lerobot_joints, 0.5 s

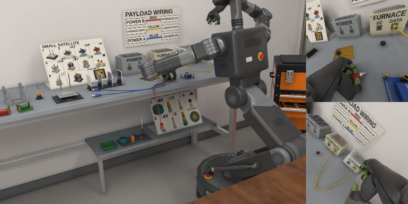R joints 130 56 -76 112 -90 99 -124, 449 -234 1113, 0 0 -100, 100 0 0, 19, tips 16 23 107, 17 70 107, 6 43 74, -10 40 66, -21 39 59. L joints 69 60 -75 136 31 -75 107, 449 162 797, 14 -39 -91, -94 -35 0, 3, tips 17 -34 106, 19 -59 107, 6 -45 63, -10 -42 57, -22 -41 52. Torso joints 181. Base. Camera -1069 1425 1341, 76 -56 -33, -60 -80 -4
{"right_j1.pos": 130.0, "right_j2.pos": 56.2, "right_j3.pos": -75.5, "right_j4.pos": 112.4, "right_j5.pos": -90.0, "right_j6.pos": 99.5, "right_j7.pos": -124.1, "right_grip.pos": 19, "right_thumb_x.pos": 16.4, "right_thumb_y.pos": 23.0, "right_thumb_z.pos": 107.0, "right_index_x.pos": 17.1, "right_index_y.pos": 69.8, "right_index_z.pos": 107.2, "right_middle_x.pos": 6.4, "right_middle_y.pos": 43.4, "right_middle_z.pos": 73.9, "right_ring_x.pos": -9.7, "right_ring_y.pos": 40.2, "right_ring_z.pos": 65.6, "right_little_x.pos": -21.1, "right_little_y.pos": 38.9, "right_little_z.pos": 59.2, "left_j1.pos": 68.8, "left_j2.pos": 60.3, "left_j3.pos": -75.1, "left_j4.pos": 136.1, "left_j5.pos": 30.9, "left_j6.pos": -74.9, "left_j7.pos": 106.7, "left_grip.pos": 3, "left_thumb_x.pos": 17.1, "left_thumb_y.pos": -34.4, "left_thumb_z.pos": 105.6, "left_index_x.pos": 19.2, "left_index_y.pos": -59.4, "left_index_z.pos": 107.4, "left_middle_x.pos": 6.3, "left_middle_y.pos": -44.6, "left_middle_z.pos": 63.1, "left_ring_x.pos": -10.3, "left_ring_y.pos": -41.7, "left_ring_z.pos": 56.7, "left_little_x.pos": -21.6, "left_little_y.pos": -40.8, "left_little_z.pos": 51.6, "t1.pos": 180.5, "forward.pos": 0.0, "left.pos": 0.0, "turn_left.pos": 0.0}

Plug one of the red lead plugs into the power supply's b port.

{"right_j1.pos": 130.0, "right_j2.pos": 56.2, "right_j3.pos": -75.5, "right_j4.pos": 112.4, "right_j5.pos": -90.0, "right_j6.pos": 99.5, "right_j7.pos": -124.1, "right_grip.pos": 19, "right_thumb_x.pos": 16.4, "right_thumb_y.pos": 23.1, "right_thumb_z.pos": 107.0, "right_index_x.pos": 17.1, "right_index_y.pos": 69.7, "right_index_z.pos": 107.2, "right_middle_x.pos": 6.4, "right_middle_y.pos": 43.4, "right_middle_z.pos": 74.0, "right_ring_x.pos": -9.7, "right_ring_y.pos": 40.0, "right_ring_z.pos": 65.3, "right_little_x.pos": -21.6, "right_little_y.pos": 39.6, "right_little_z.pos": 58.7, "left_j1.pos": 68.7, "left_j2.pos": 60.5, "left_j3.pos": -75.1, "left_j4.pos": 136.2, "left_j5.pos": 30.9, "left_j6.pos": -74.9, "left_j7.pos": 106.7, "left_grip.pos": 0, "left_thumb_x.pos": 19.4, "left_thumb_y.pos": -49.1, "left_thumb_z.pos": 96.8, "left_index_x.pos": 21.4, "left_index_y.pos": -43.1, "left_index_z.pos": 97.9, "left_middle_x.pos": 6.3, "left_middle_y.pos": -44.1, "left_middle_z.pos": 63.5, "left_ring_x.pos": -10.2, "left_ring_y.pos": -42.7, "left_ring_z.pos": 55.8, "left_little_x.pos": -21.6, "left_little_y.pos": -41.8, "left_little_z.pos": 50.7, "t1.pos": 180.5, "forward.pos": 0.2, "left.pos": 0.0, "turn_left.pos": 0.0}
